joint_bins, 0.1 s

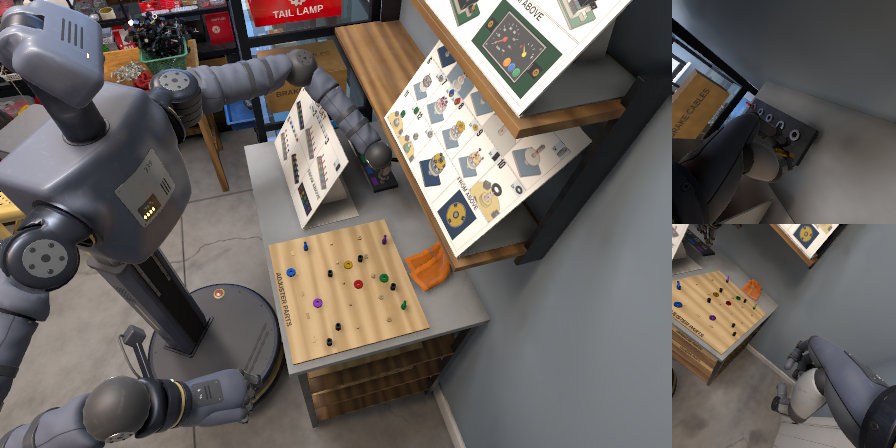R joints 36 78 -19 123 92 -73 -1, 441 -300 352, 0 0 -100, 76 64 0, 11, tips 17 28 107, 17 66 108, 6 43 74, -10 40 66, -21 39 60. L joints 77 57 -108 79 57 -83 133, 516 500 90, 1 -1 -100, 15 -99 1, 4, tips 15 -36 124, 24 -54 126, 6 -56 125, -10 -43 56, -22 -42 51. Torso joints 790. Base. Camera 662 -400 1082, -19 55 -81, 95 31 -1

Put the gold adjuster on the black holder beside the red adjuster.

127 128 128 128 128 129 128 31 128 128 128 128 128 128 128 128 128 128 128 128 128 128 128 127 135 126 124 130 131 130 0 128 128 128 128 128 128 128 128 128 128 128 128 128 128 128 129 128 128 128
